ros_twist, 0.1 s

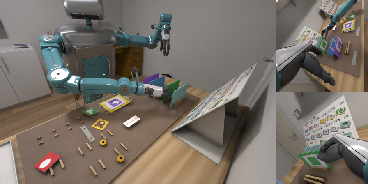R 694 89 908, 1 95 -31, 100 0 3, 0, tips 15 40 124, 21 54 126, 4 54 126. L 496 327 1030, 0 0 -100, -76 65 0, 96, tips 15 12 123, 21 -106 124, 4 -106 125. Base. Camera 986 -427 1230, -59 62 -52, 71 70 4

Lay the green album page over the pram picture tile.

right_twist: {linear: {x: -0.005, y: -0.159, z: 0.114}, angular: {x: 0.00, y: 0.00, z: 0.00}}
right_gripper: {position: 0.000}
right_thumb: {thumb_x: 0.003, thumb_y: 0.009, thumb_z: -0.003}
right_index: {index_x: 0.000, index_y: 0.000, index_z: 0.000}
right_middle: {middle_x: -0.001, middle_y: -0.014, middle_z: -0.015}
left_twist: {linear: {x: 0.000, y: 0.000, z: 0.000}, angular: {x: 0.00, y: 0.00, z: 0.00}}
left_gripper: {position: 0.096}
left_thumb: {thumb_x: 0.000, thumb_y: 0.000, thumb_z: 0.000}
left_index: {index_x: 0.000, index_y: 0.000, index_z: 0.000}
left_middle: {middle_x: 0.000, middle_y: 0.000, middle_z: 0.000}
cmd_vel: {linear: {x: 0.000, y: 0.000}, angular: {z: 0.00}}
